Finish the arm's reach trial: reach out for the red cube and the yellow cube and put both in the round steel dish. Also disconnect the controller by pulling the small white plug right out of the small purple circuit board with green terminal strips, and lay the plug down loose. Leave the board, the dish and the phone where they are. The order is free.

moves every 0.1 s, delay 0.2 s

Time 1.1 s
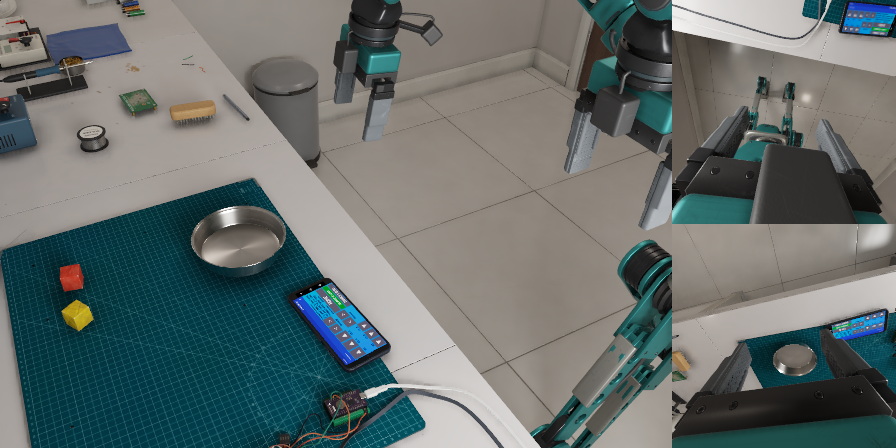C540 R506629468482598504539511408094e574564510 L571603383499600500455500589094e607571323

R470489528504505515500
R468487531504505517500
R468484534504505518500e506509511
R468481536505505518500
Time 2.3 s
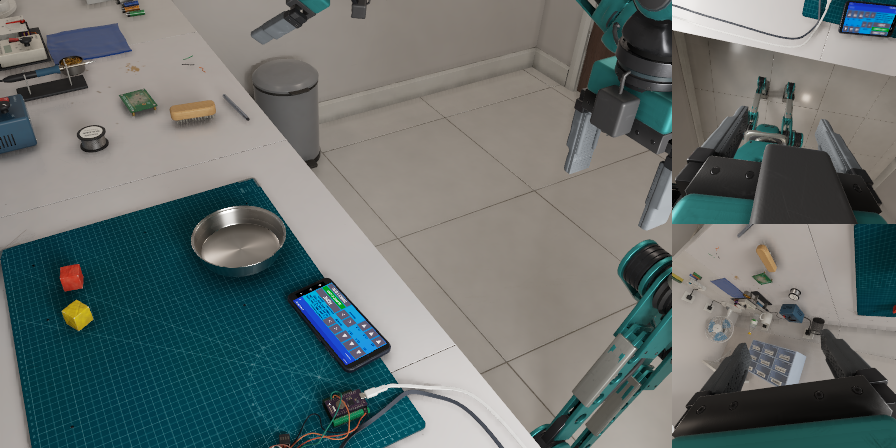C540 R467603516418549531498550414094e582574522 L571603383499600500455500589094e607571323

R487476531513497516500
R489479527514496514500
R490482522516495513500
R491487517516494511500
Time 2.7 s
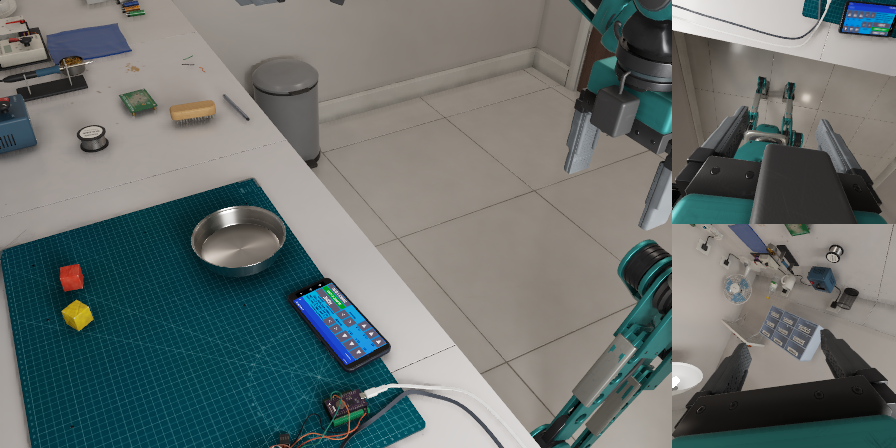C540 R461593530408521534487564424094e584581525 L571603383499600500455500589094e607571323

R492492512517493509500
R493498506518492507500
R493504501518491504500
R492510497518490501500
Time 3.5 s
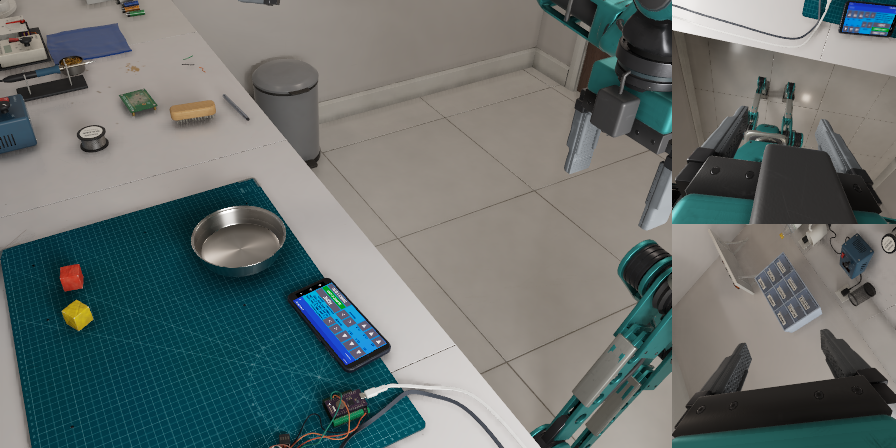C540 R454596533401495509493594465094e582597528 L571603383499600500455500589094e607571323

R493537487520490490500
R494540488520491489500
R495543491520492487500
R496543493519494486500
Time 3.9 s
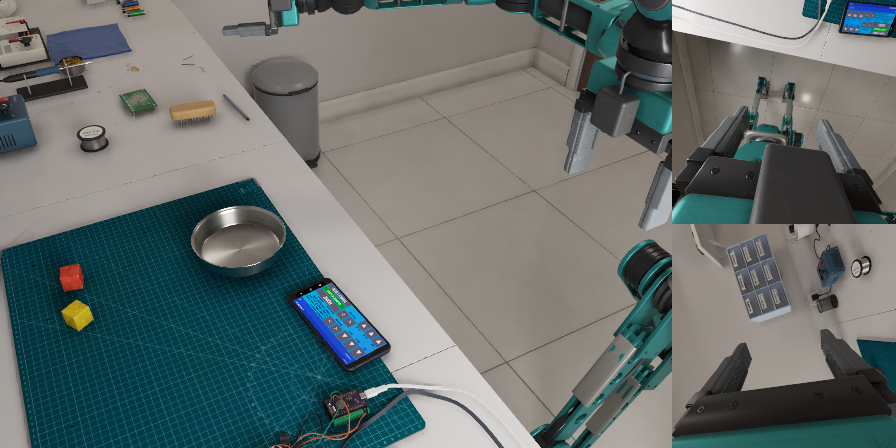C540 R451612527401509494510599496094e579602527 L571603383499600500455500589094e607571323

R497544496520495485500
R499542500521496485500e490509494
R500539504520497485500e490505494
R501535507520498486500e489502494
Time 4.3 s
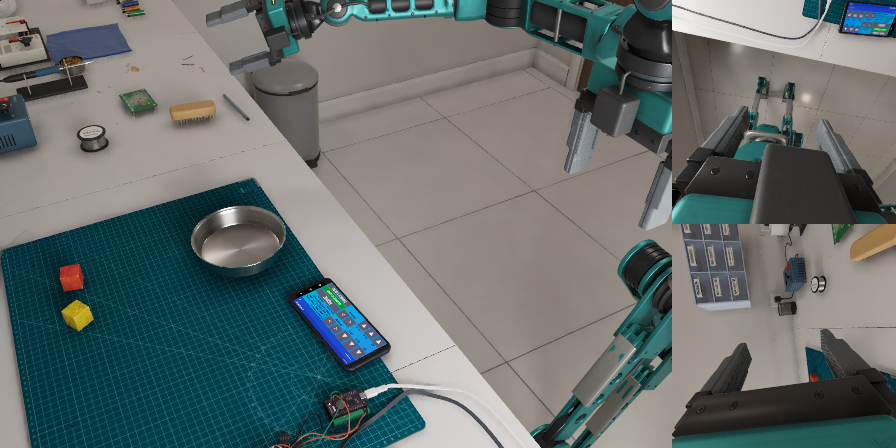C540 R449631525406533493530591527094e574607524 L571603383499600500455500589094e607571323

R502531510520500486500
R503526513520501487500
R503522516519502488500
R503516518519503489500
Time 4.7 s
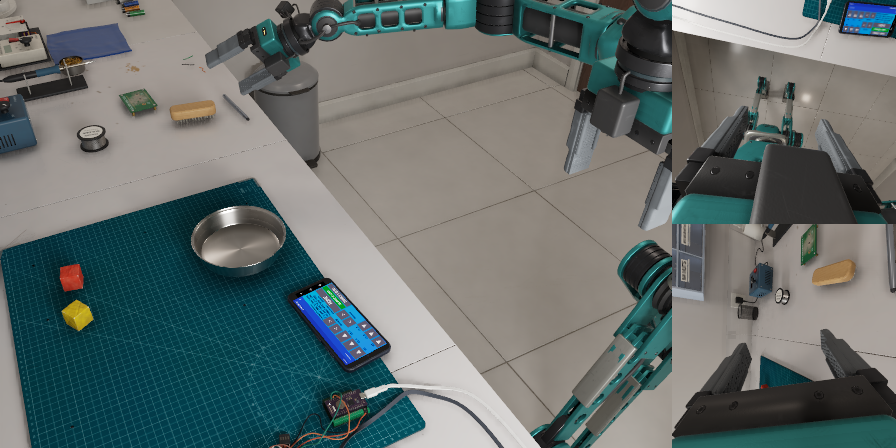C540 R450645529415553505547570553094e570609521 L571603383499600500455500589094e607572323

R503510519519504490500
R503505520518505491500
R503501520518505492500e489498492
R503497520517505493500e492495493
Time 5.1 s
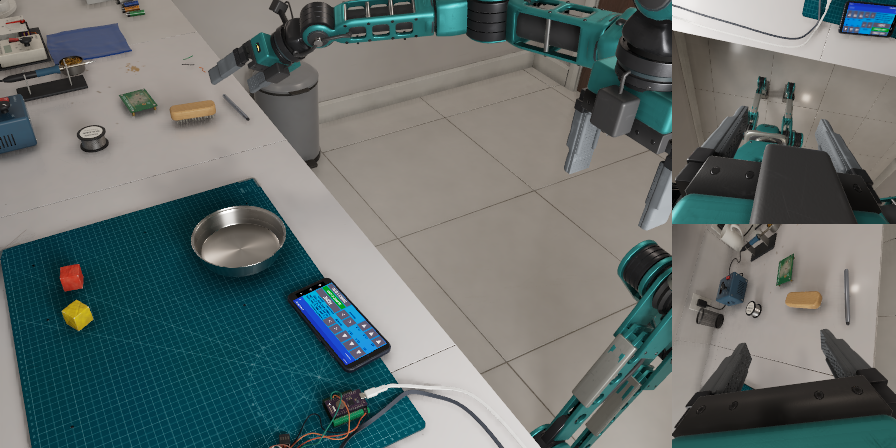C540 R451650538425561526560545567094e565610517 L571603383499600500455500589094e607571323

R503493518516505494500
R503490517515506496500
R502489515514505497500
R502487515513505497500
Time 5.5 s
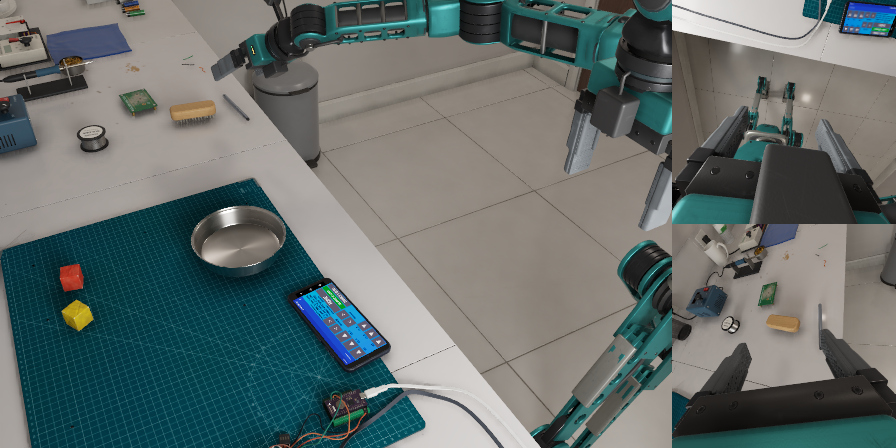C540 R453648546434558547568521570094e562609514 L571603383499600500455500589094e607572324

R502487513511505498500
R501487510510504499500
R502488509509503499500
R502490507507503499500
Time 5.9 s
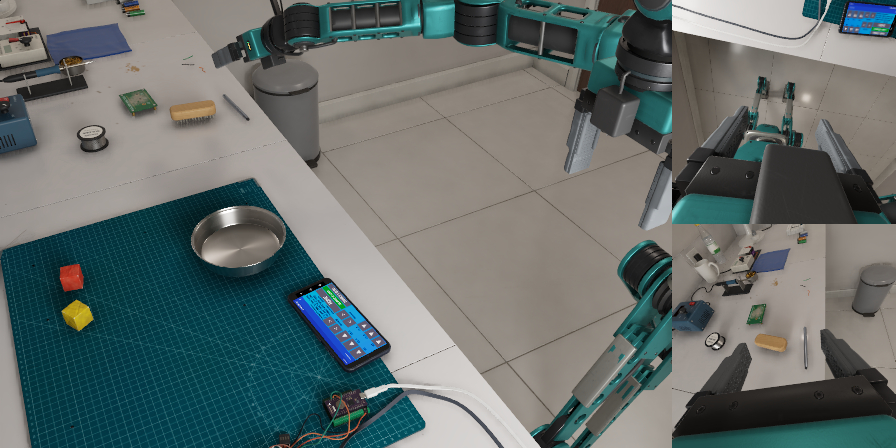C540 R453642552439550562574507567094e560609512 L571603383499600500455500589094e607572324

R501492505506503499500
R500493503505502500500
R500495502
hold
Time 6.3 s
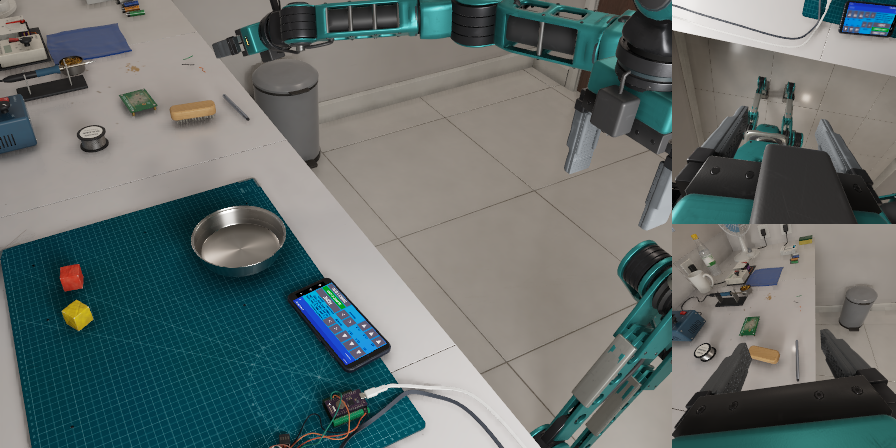C540 R454638554442544568576499565094e559608510 L571603383499600500455500589094e607572324

hold
hold
R500502501 L500502500
R500507501e500503500 L500507500e500506500
R500514500e500511500 L500514500e500514500
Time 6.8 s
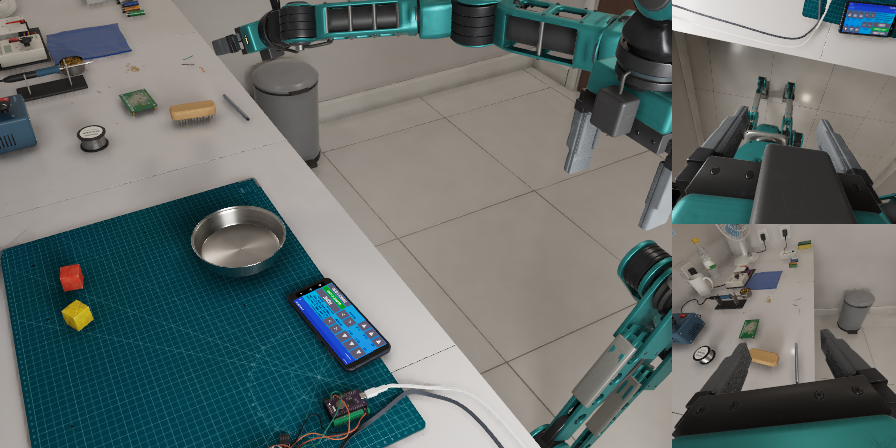C540 R454638554442544569576499565094e559608510 L571604383499600500455500589094e607572323

R500520500e500519500 L500519500e500520500
R500525500e500522499 L500524500e500523499
R500526500e499523499 L500526500e500523499
R500523499e500522499 L500524499e500522499
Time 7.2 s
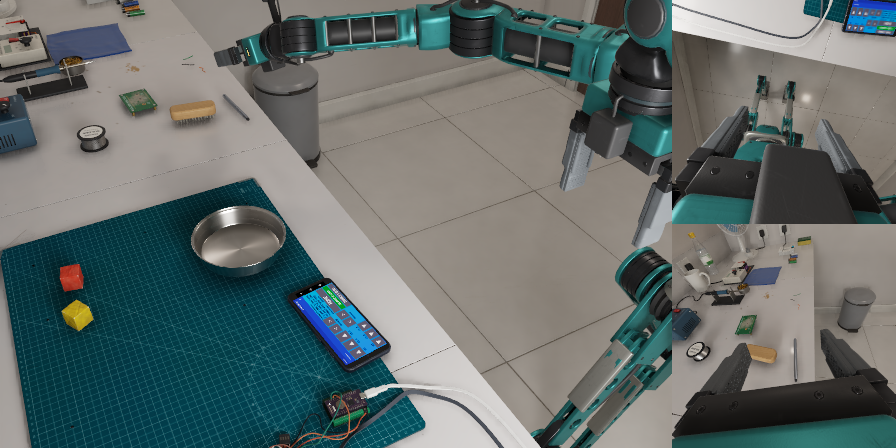C540 R454646555442544569576499564094e559616510 L571612383499600500455500589094e607580323

R500520499e500520500 L500520500e500521500
R500521500e500521500 L500520500e500521500
R500520501e500521500 L500520500e500520500
R500520500e500520500 L500520500e500520500
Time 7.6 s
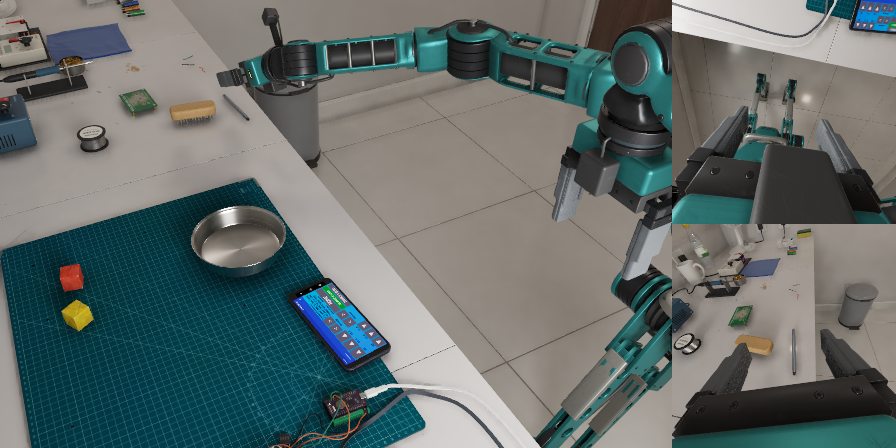C540 R454657554442544569576499565094e559625510 L572622383499600500455500589094e607590323

R500519500e500520500 L500519500e500520500
R500519500e500520500 L500519500e500519500
R500518500e500518500 L500518500e500518500
R500515500e500517500 L500515500e501516501
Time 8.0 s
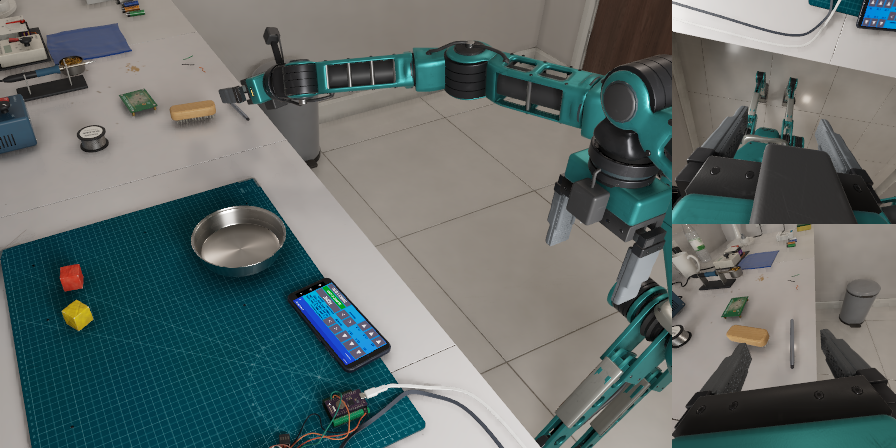C540 R454665555442544569576499565094e559634510 L571631383499600500455500589094e607599323

R500508500e500512500 L500508500e501511502
hold
hold
hold
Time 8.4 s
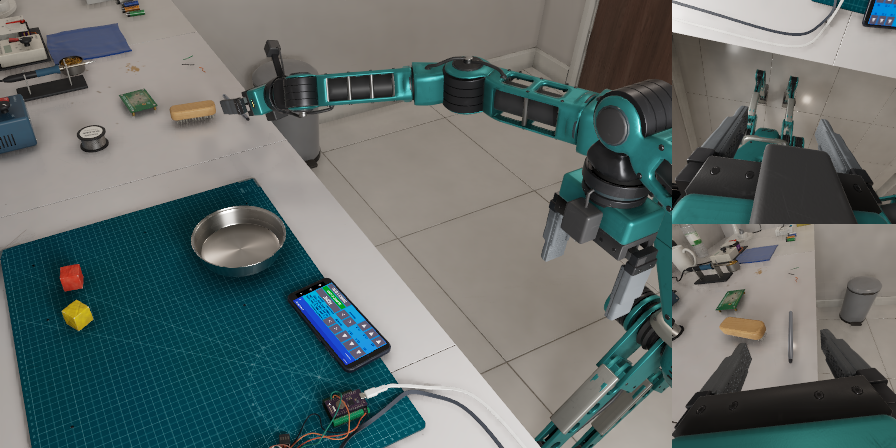C540 R454669554442544569576499565094e559639510 L571635383499600500455500589094e607603324

hold
R500501500501500500460
R500501500501500500460
R499503501500501500460
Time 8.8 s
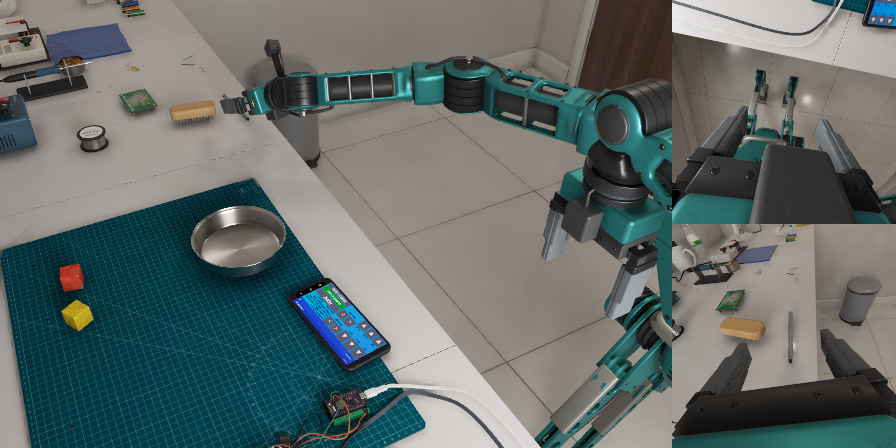C540 R454669555442544569576499565094e559639510 L571635383499600500455500589094e607603323

R499504502500501500460
R498505502501501501460
R498507503502501501460
R497508504502501501468
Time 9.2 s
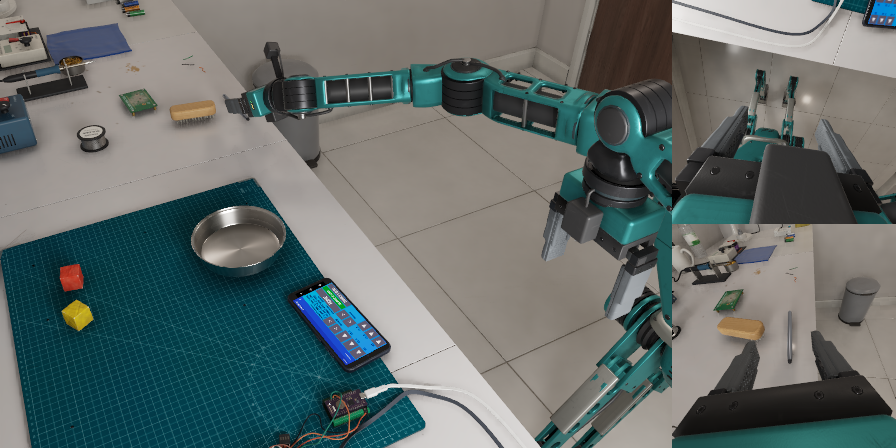C540 R453671555443543570577499563062e558640509 L572635383499600500455500589094e607603323

R498508505502502501500
R498508504501502501500
R497507504501502501500
R497507504502501501500
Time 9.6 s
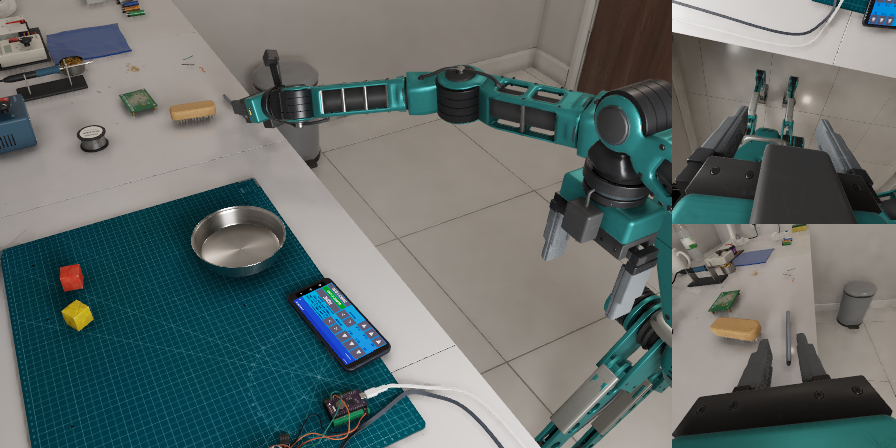C540 R452674557444540573579499561030e555642505 L571635383499600500455500589094e607603323

R498507503502501501500
R499506503501501501500
R499504502
R499503502501501500500
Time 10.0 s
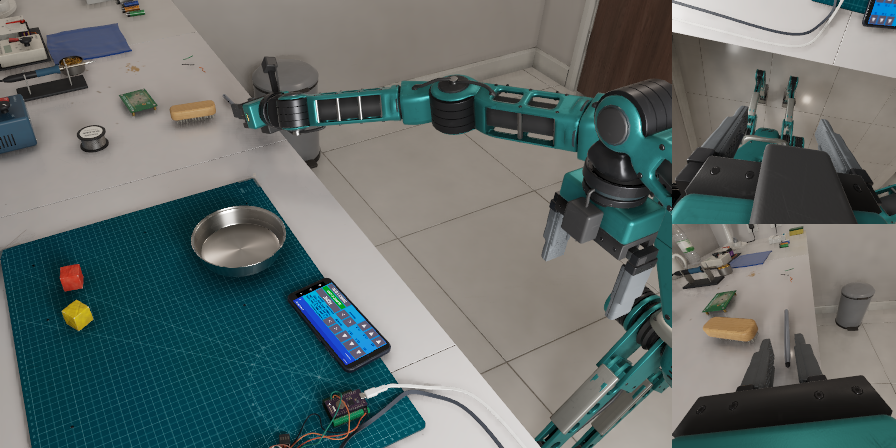C540 R451677559445538574580499560030e552645501 L571635383499600500455500589094e607603323

hold
R500501500500500500500
L500500500
hold
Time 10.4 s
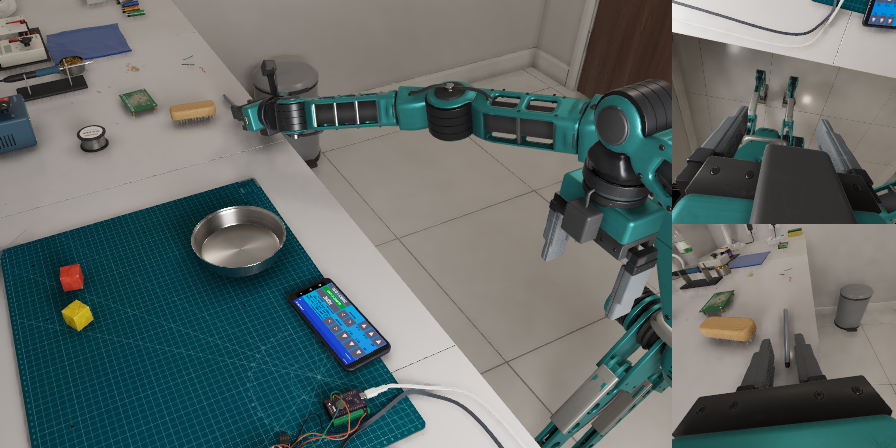C540 R451678559445537575580498559030e551645499 L571635383499600500455500589094e607603323

hold
R500501500
hold
R501502501
hold
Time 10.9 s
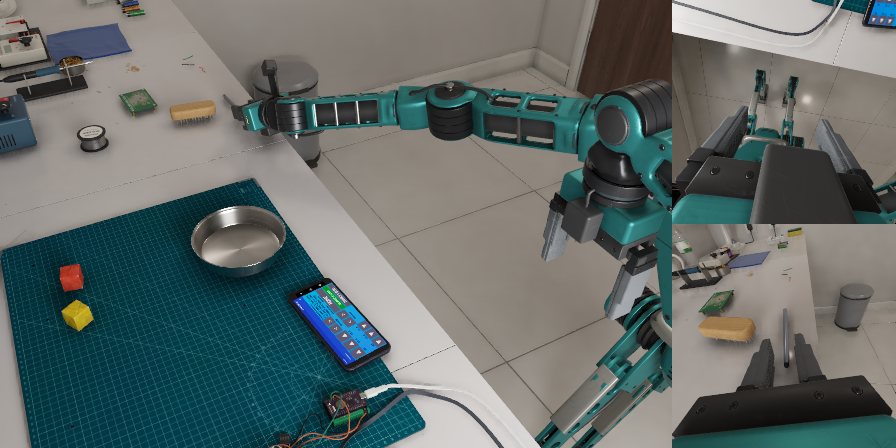C540 R451678559445537575580498559030e551646499 L571635383499600500455500589094e607603323

R501501501
R500501500
R500501500
hold
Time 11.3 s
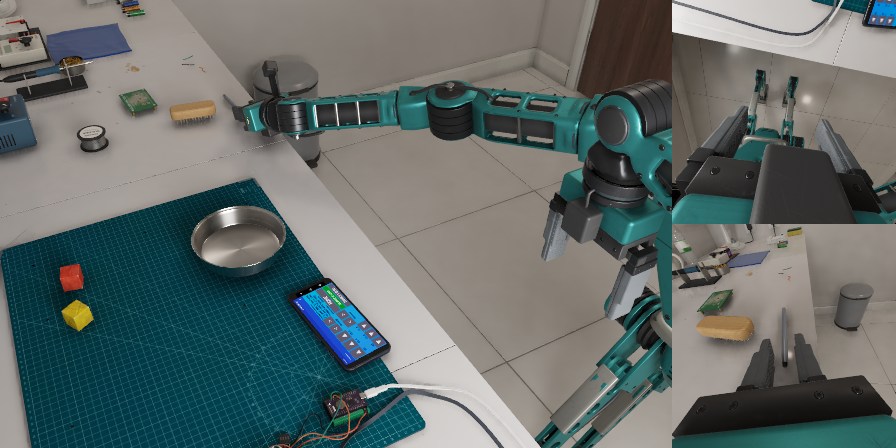C540 R452679560445537575580498559030e551646499 L571635383499600500455500589094e607603323

R500501500
hold
R500501500
R500501500
R500501500
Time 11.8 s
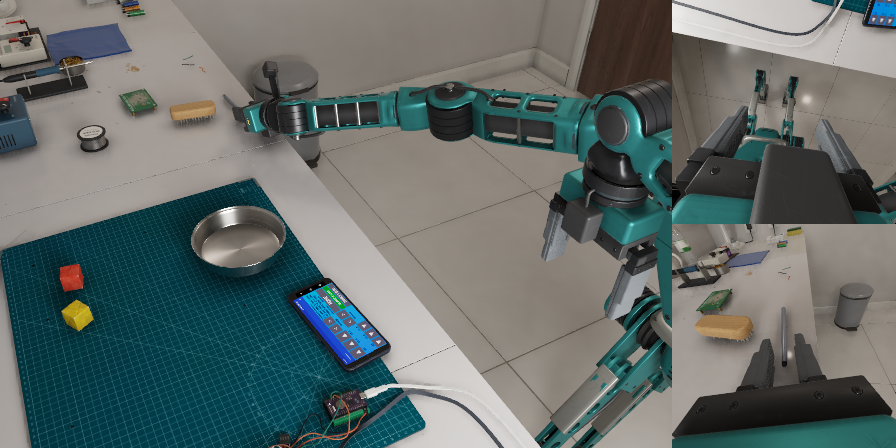C540 R452679560445537575580498559030e551646499 L571635383499600500455500589094e607603323

hold
R500501500
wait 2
R500502500
hold
R500500500
hold
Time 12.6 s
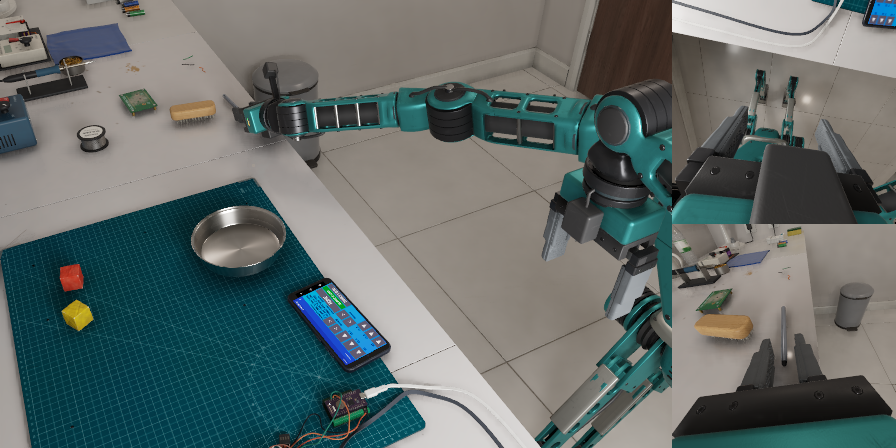C540 R452680560445537575580499559030e551646499 L572635383499600500455500589094e607603323

hold
hold
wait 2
R499500499500500500470
R499500498
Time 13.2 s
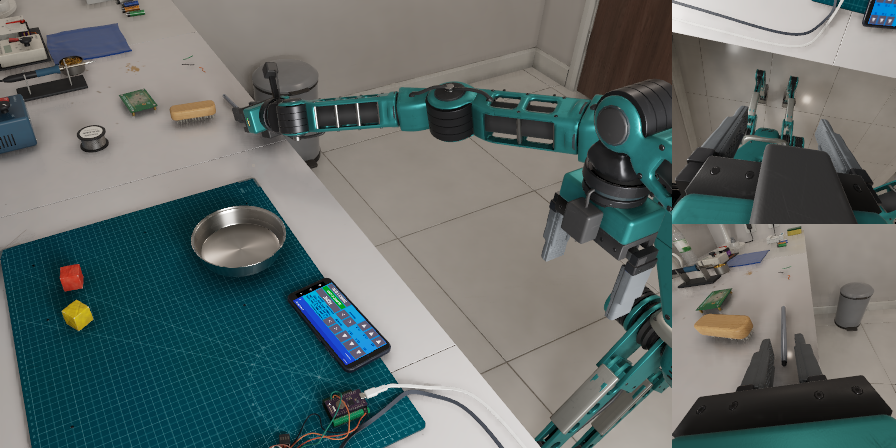C540 R452680560445537575580498559030e551646499 L571635383499600500455500589094e607603323

hold
hold
hold
hold
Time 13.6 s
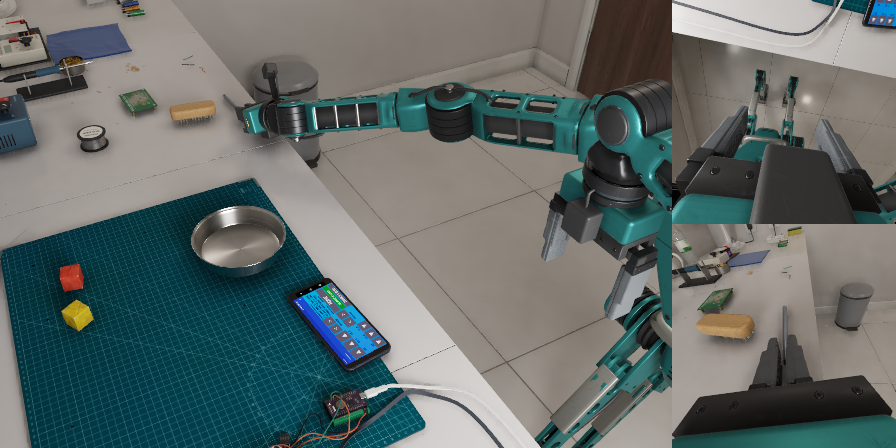C540 R451680559445537575580498559009e551646499 L571635383499600500455500589094e607603323

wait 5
R500499500
R500497500
R500495499
R500493499
R499491500
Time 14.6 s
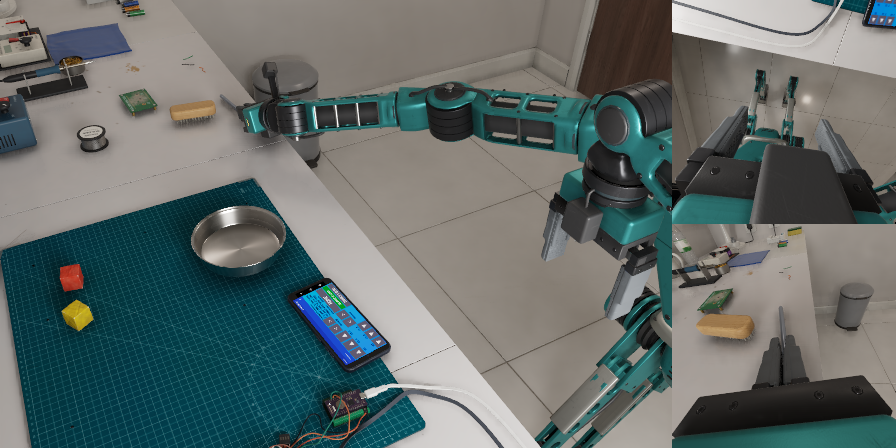C540 R451679559445537575580498559008e552645500 L571635383499600500455500589094e607603323

R499490500
R499490500
R500490501
R500490501
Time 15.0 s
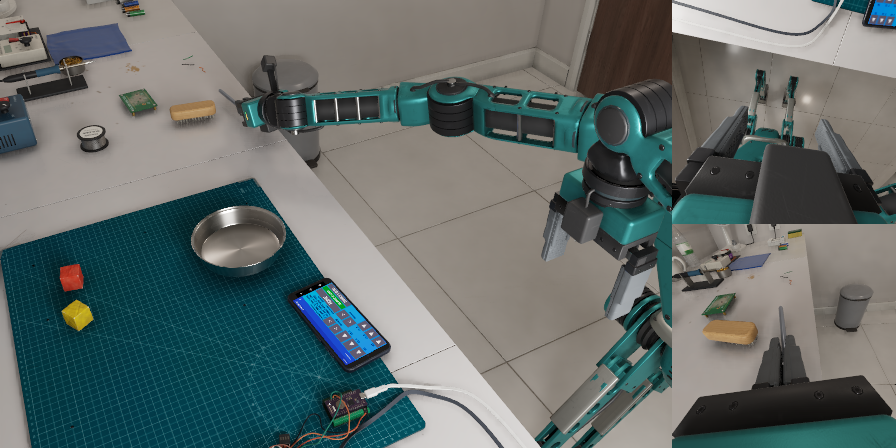C540 R451675559445537575580498560008e552644501 L571635383499600500455500589094e607603323

R500490500
R500490499
R501490500
R501491501
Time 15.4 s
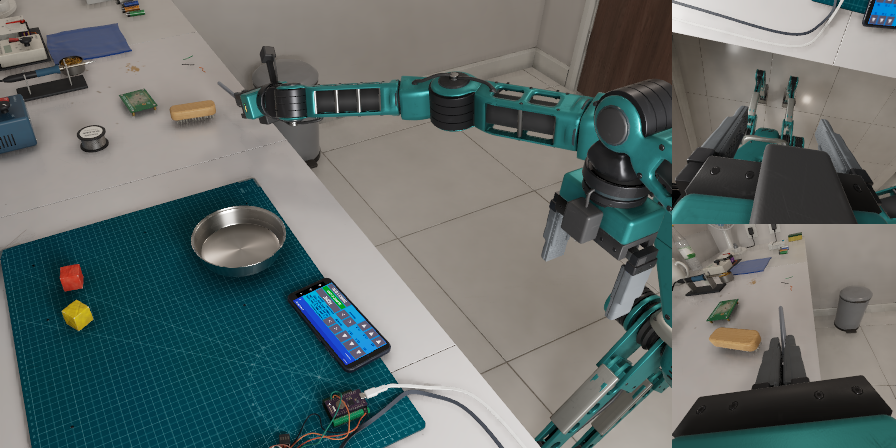C540 R451670559445537575580498559008e553642502 L571635383499600500455500589094e607603323

R500493501
R500495500
R500496500
hold
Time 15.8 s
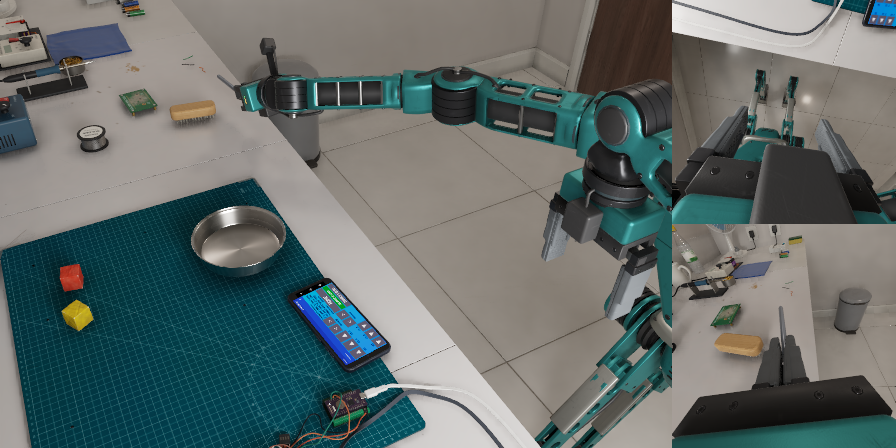C540 R451667559445537575580498559008e553640503 L571635383499600500455500589094e607603323

hold
hold
R498498496501498499500
R495497492501497498500
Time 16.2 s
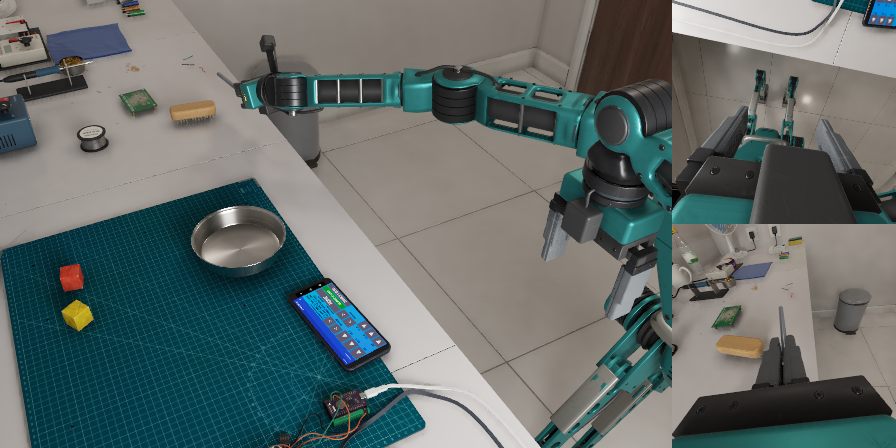C540 R451666559445537575580498559008e553640503 L571635383499600500455500589094e607603323

R492495489502495497500
R488495485503493495500
R486494480504491494500
R485493476504490494500
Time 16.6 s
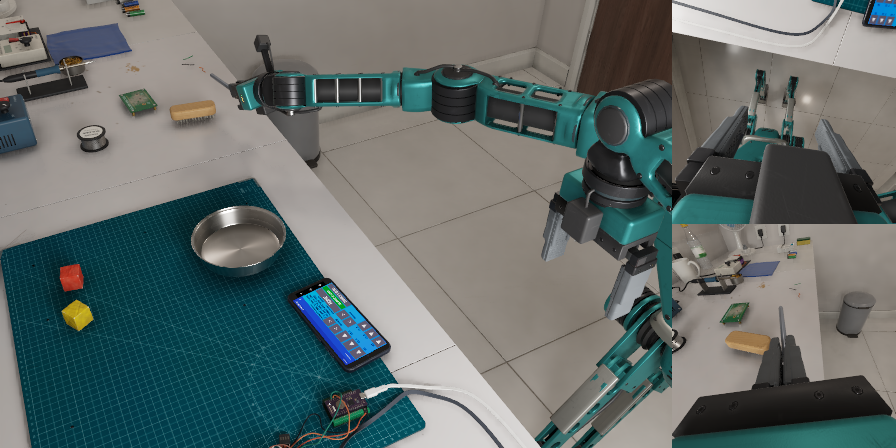C540 R448664554442538572575492565008e552639502 L571635383499600500455500589094e607603323

R484493475505489493500
R484494474505489493500
R485495475505489493500
R486494475505489494500
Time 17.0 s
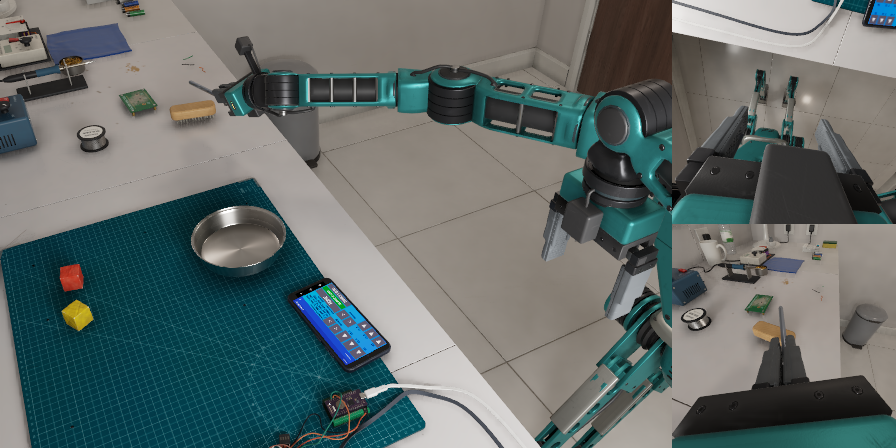C540 R441661543435539565562480576008e550638498 L571635383499600500455500589094e607603323

R487494475506489494500
R487495474506489494500
R488495474506489494500
R489495473507489494500
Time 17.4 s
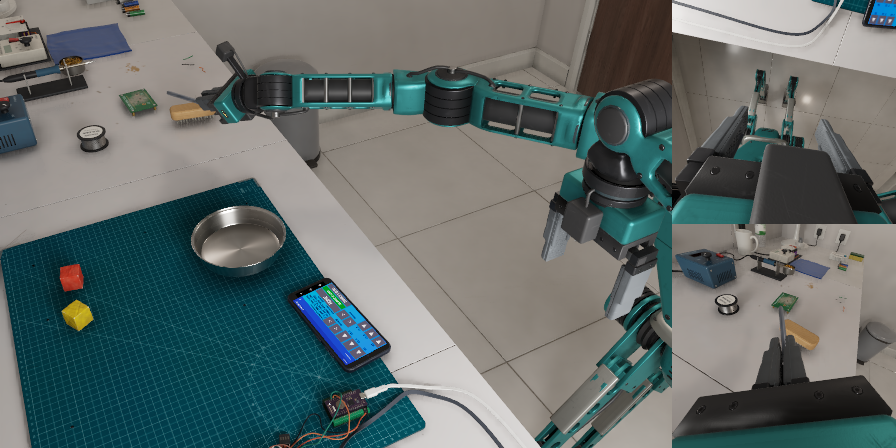C540 R435659532428541556546467583008e548637495 L571635383499600500455500589094e607603323

R490495473507490495500
R489496473507490496500
R489496473508489496500
R489496473508489496500
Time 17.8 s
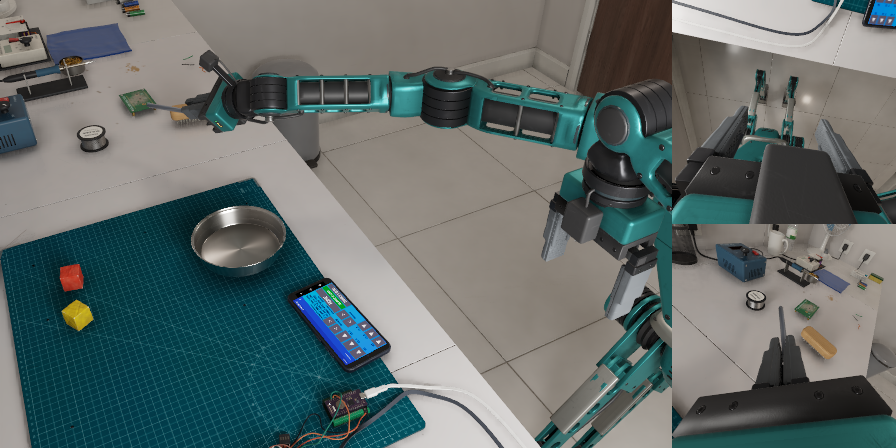C540 R430657519423541549529455584008e546636491 L571635383499600500455500589094e607603323

R490497473508489497500
R491498475508490497500
R491499476508490497500
R491499476508489497500
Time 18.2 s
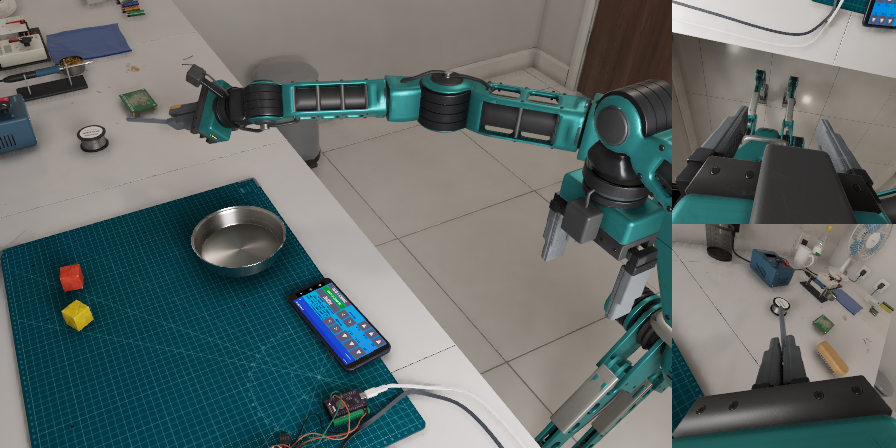C540 R426656508417539540513443581008e545635488 L571635383499600500455500589094e607603323

R492499477509489496500
R493499476509490496500
R494498476508490497500
R495499476508490497500
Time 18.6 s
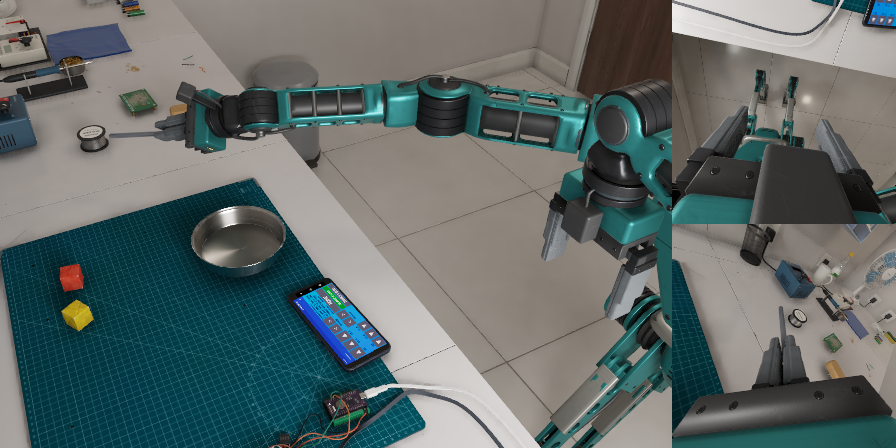C540 R422655497414539532496432573008e543635484 L571635383499600500455500589094e607603323

R495501476509490497500
R495502475509489497500
R496502475508489496500
R496502474508490496500
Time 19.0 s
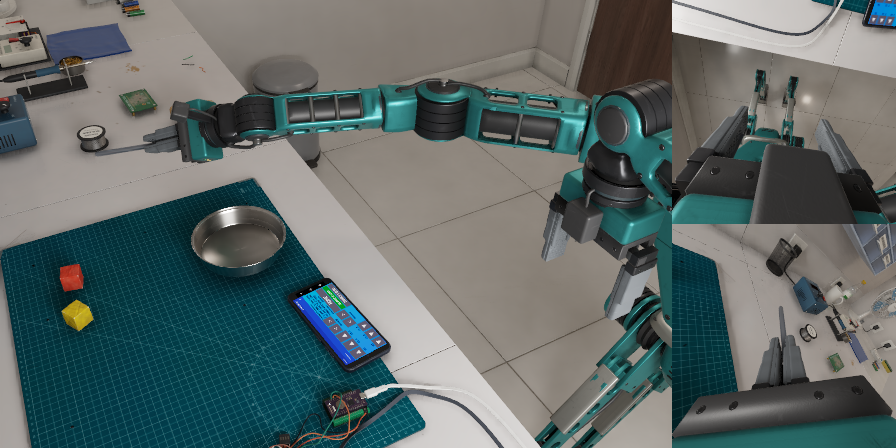C540 R420655486411540523482424562008e542635480 L571635383499600500455500589094e607603323

R497502471509490497500
R498502470509490497500
R499503468508490497500
R499503467509490497500
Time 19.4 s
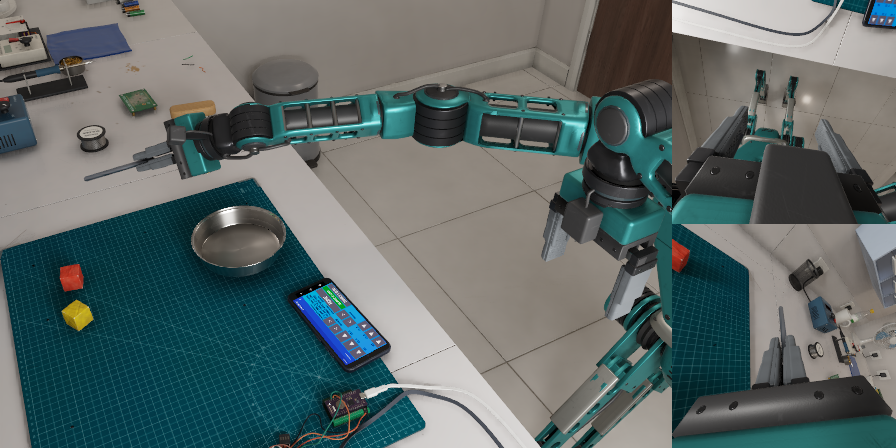C540 R419656473410542514469417547008e541635476 L571635383499600500455500589094e607603323

R499504467509490497500
R500504468508490498500
R500504467508490499500
R499505467509490500500
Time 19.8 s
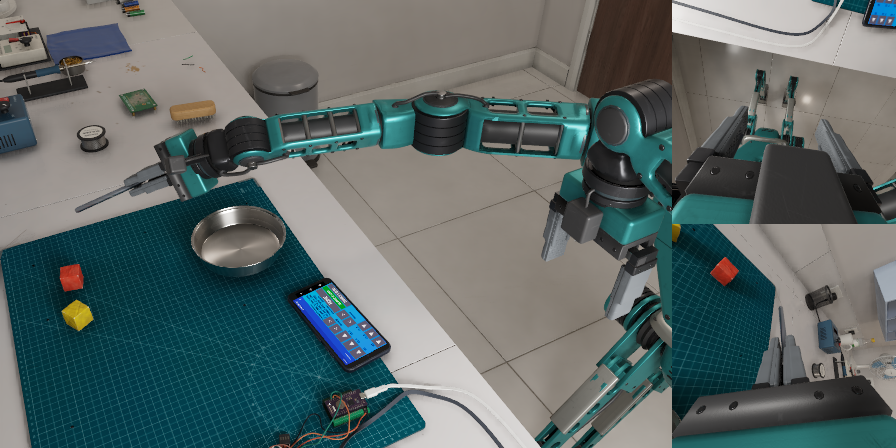C540 R419658458410544506460414530008e540635470 L571635383499600500455500589094e607603323

R500505467508491500500
R502505468508491500500
R503504467508491501500
R503504468507491501500
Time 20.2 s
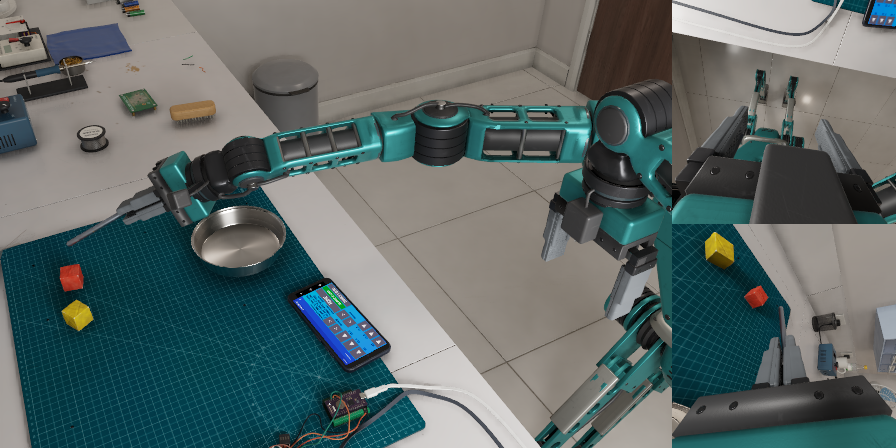C540 R419660444410544499456411512008e540636464 L571635383499600500455500589094e607603323

R503504473506492501500
R503504477505494501500
R502503483504496501500
R502502488503497500500
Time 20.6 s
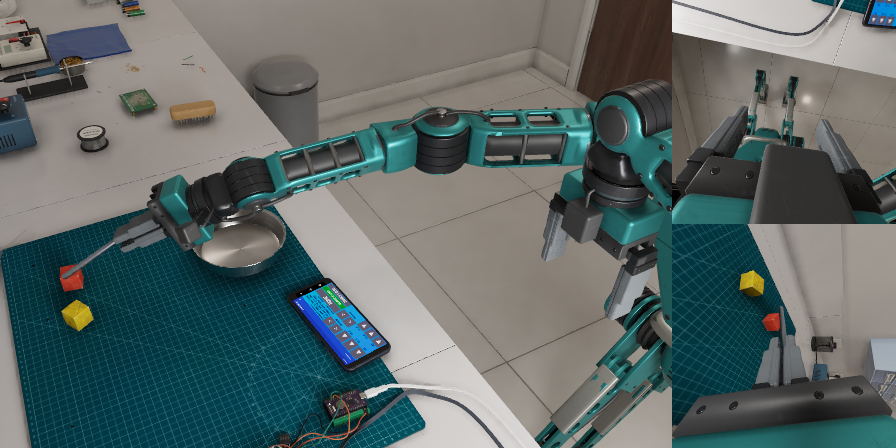C540 R421662431410543492457410499008e540637460 L571635383499600500455500589094e607603323

R501501494
hold
hold
hold
